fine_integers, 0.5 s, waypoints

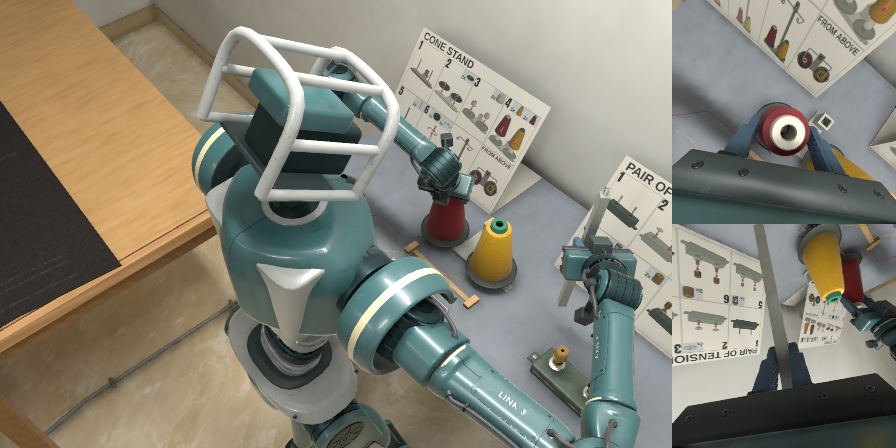R 469 -257 294, 60 60 -54, -71 71 0, 16. L 464 74 150, 41 22 -89, 49 -87 1, 63. Base. Camera -283 -577 1271, 35 52 -78, 79 -61 -6
46869,-25713,29385,-8330,20044,4523,1569,46433,7428,15042,-28554,-7443,-7026,6313,0,0,0

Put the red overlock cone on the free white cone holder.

49062,-22581,29212,-10087,19416,5480,713,46308,7390,15043,-28555,-7433,-7032,8613,2,-6,0
